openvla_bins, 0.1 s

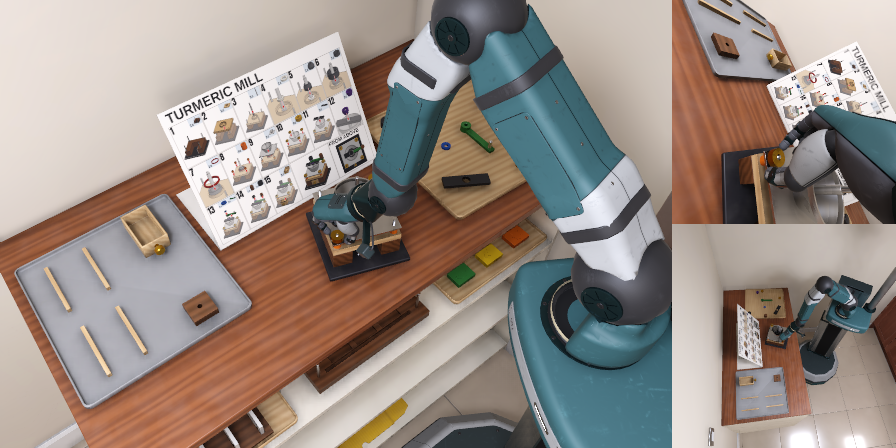R 3 19 1165, 10 48 87, -87 -38 31, 18, tips 15 24 124, 15 70 125, 7 44 74. Base. Camera 1029, -1 -62 -78

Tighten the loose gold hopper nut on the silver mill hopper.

128 129 128 134 125 120 48 128 128 128 128 128 128 128 128 128 128 128 128
